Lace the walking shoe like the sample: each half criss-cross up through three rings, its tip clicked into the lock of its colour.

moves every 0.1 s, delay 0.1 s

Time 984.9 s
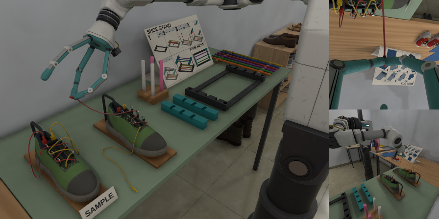C533 R445588397465566434557459429060t500496699i504504699m413550698e556539476

R504502510494516485500e506493505
R504503510494516484500
R504502511494516484500
R505503510494516484500
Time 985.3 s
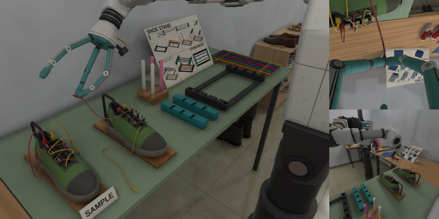C533 R446589401465568435536446424060t500496699i504504699m413550698e558537478

R505502510494517484500
R505502510493517485500
R504501509493517485500
R503502507493517485500
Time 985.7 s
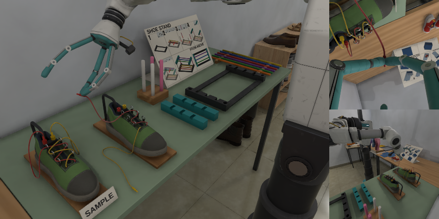C533 R448590405465569437513437424060t500496699i504504699m413550698e560536479

R502501505493517485500e503494503
R502501503492517486500
R502500503492517486500
R502499504492517486500
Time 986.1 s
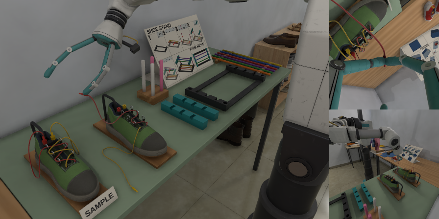C533 R449591407465570437483429431060t500496699i504504699m413550698e561534480

R502500504492517486500
R502501503492517486500
R501501503492516486500e503494502
R501501503493516485500
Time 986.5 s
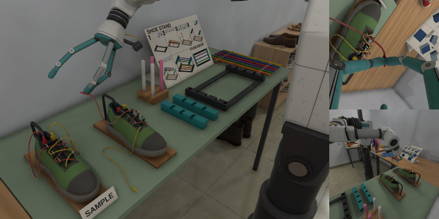C533 R449591409464569438462428442060t500496699i504504699m413550698e563533481

R501500504493517485500
R501500504493517485500
R502500504492517486500
R502500504492517486500
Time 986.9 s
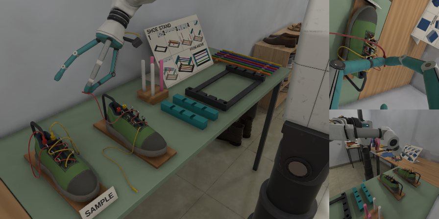C533 R449592411464570439440432458060t500496699i504504699m413550698e563530481

R502501504492517486500
R502501503493517486500
R502501504492517486500
R502500504492517486500
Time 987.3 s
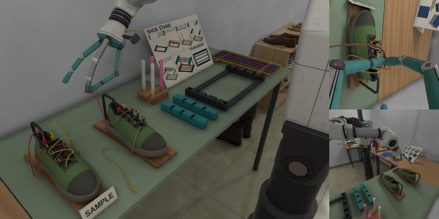C533 R450593413463571440421442481060t500496699i504504699m413550698e564529482

R502500505492517486500e504494502
R502500505492517487500
R502500504492518487500
R503500504491518487500
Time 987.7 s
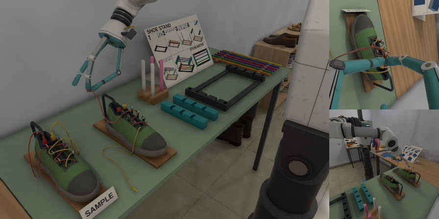C533 R450593415462571440411455503060t500496699i504504699m413550698e565527482

R503500504491517487500
R502500505491517486500
R502500505491517486500e503493502
R502499505492518486500
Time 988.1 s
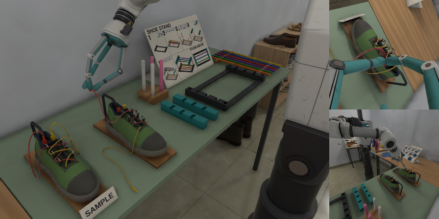C533 R451593417461570440408469523060t500496699i504504699m413550698e567526483

R502499505492518487500
R502499504492517487500
R502500504491517487500
R502501504491517487500
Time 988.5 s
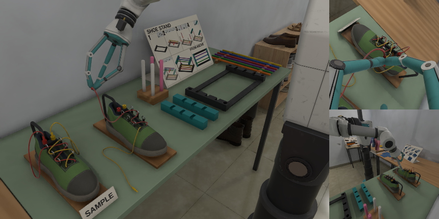C533 R451593419460571442412489546060t500496699i504504699m413550698e568523484

R502500505491517486500
R502499505492517487500
R503499505492518487500
R503501505491518487500e505492502
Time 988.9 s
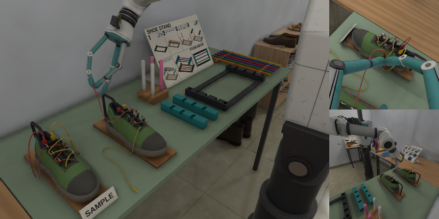C533 R452593421460571442421506561060t500496699i504504699m413550698e568522484

R505501508491518488500
R506501510491518490500
R506501510492516492500
R505501508494513494500
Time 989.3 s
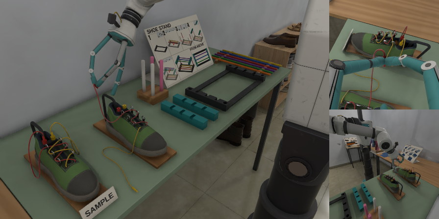C533 R453594424457570443438523575060t500496699i504504699m413550698e571519485

R503500505
hold
R500498498500501500500
R500498498
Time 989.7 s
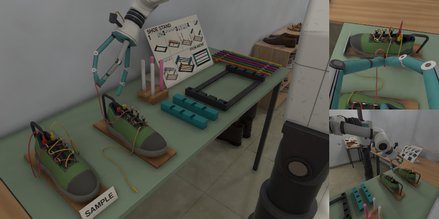C533 R454595427455570445448530580060t500496699i504504699m413550698e573518486

hold
hold
Rt500499500i498495498m490506495
Ri498493497
Ri498492497m490506495
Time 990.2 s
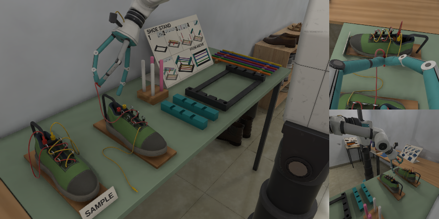C533 R454594427454570445449530580065t500495699i504503699m407553695e574518486

Rt500502500i497492497m490506494
Rt500505499i495494497m490506494
Rt500508498i492495497m490506494
Rt500510496i489498496m491506493
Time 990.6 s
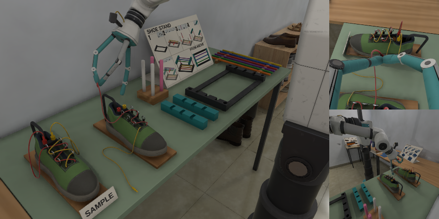C533 R454594427454570445449530580076t500493700i506500698m396560689e574518486

Rt500511496i488499496m491505493
hold
hold
Rt500497501i504496501m499501499
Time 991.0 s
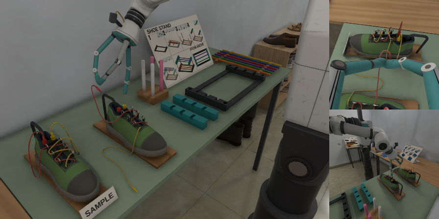C533 R454594427454570445449530580080t500499698i499506697m385566680e574518486

hold
hold
hold
hold
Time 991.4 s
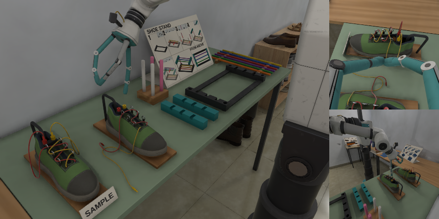C533 R454594427454570445449530580082t500495699i502504698m384567680e574518486

hold
hold
hold
hold
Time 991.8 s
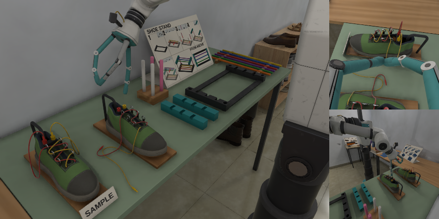C533 R454594427454570445448530580082t500495699i502504698m384567680e574518486

hold
hold
hold
hold
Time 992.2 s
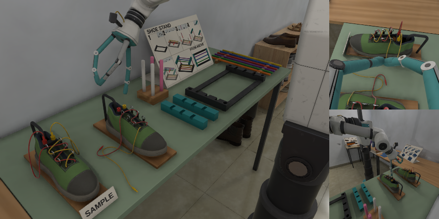C533 R454594427454570445449530580082t500495699i502504698m384567680e574518486

hold
hold
hold
hold
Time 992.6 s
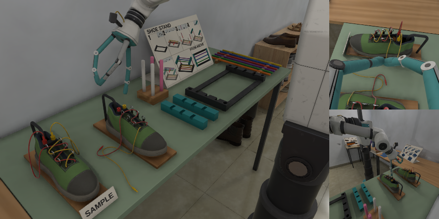C533 R454594427454570445449530580082t500495699i502504698m384567680e574518486

Rt500495500i507502501
hold
Rt500495500i507502501
Rt500493501i506503501
Ri504502500
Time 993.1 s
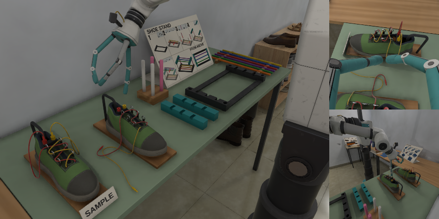C533 R454594427454570445449530580090t500490699i509505699m384567680e574518486

Rt500496500
hold
hold
hold
R499501498502497499500
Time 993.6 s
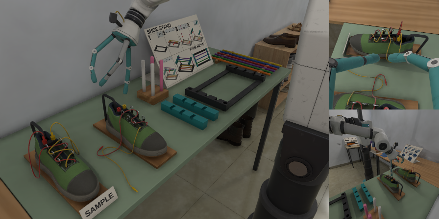C533 R454594427454570445449530580097t500484699i513507699m384567680e574518486

R497503498505494498500
R495505498509489496500
R493507499512485495500
R492508498514483494500
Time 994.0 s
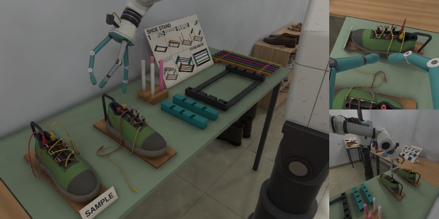C533 R453596427461574446443527578097t500484699i513507699m384567680e570518485

R492509498514482494500
R492509498515482494500
R492509497515481494500e460492480
R492509497515481494500
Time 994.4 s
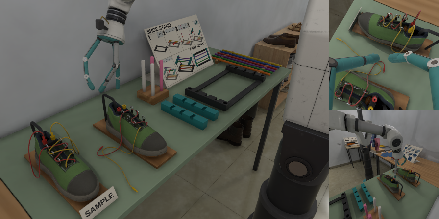C533 R452600427475583451431520569097t500484699i513507699m384567680e558516480

R492509497515481494500
R493511497515482495500
R493512497515482495500
R493518497516482497500
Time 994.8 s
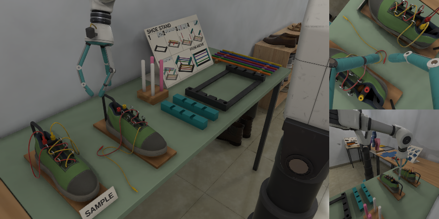C533 R450605428492593464416514553097t500484699i513507699m384567680e545514472

R493525497516482499500
R494530497517482500500
R495532498517482501500e477505479
R495532498516483501500
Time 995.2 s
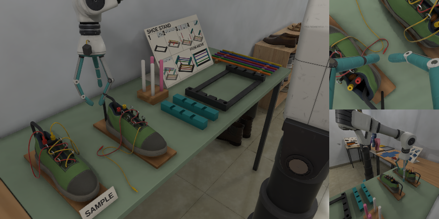C533 R448614428500598481407507536097t500484699i513507699m384567680e535515464

R495533498515484501500
R496536498511488501500
R498539497507493501500e489520487
R500542498
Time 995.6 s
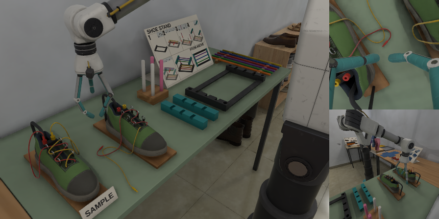C533 R447626429502600496402502521097t500484699i513507699m384567680e528518458

R500542498502498501500
R501543498502498501500
R500541497e494526489
R500535498502499501500
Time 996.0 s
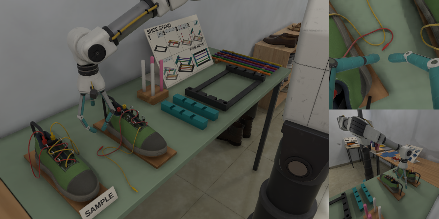C533 R446641429501600499402501518097t500484699i513507699m384567680e526526454

R499527498
R500516498501499501500
hold
hold
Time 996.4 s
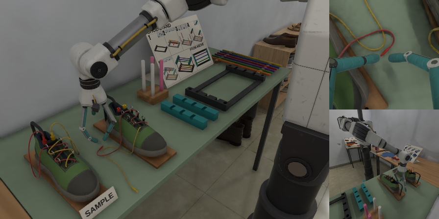C533 R446650429500600500401500517097t500484699i513507699m384567680e524533451

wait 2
R501500499
R501502500
R501504501
R500505501
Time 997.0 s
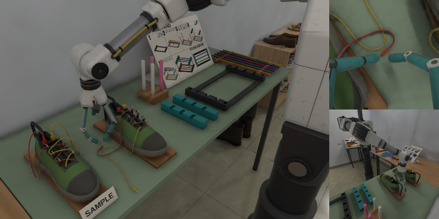C533 R446650429500600500401500517097t500484699i513507699m384567680e524533451

R500506500
R501506500
R501506500
R500506500
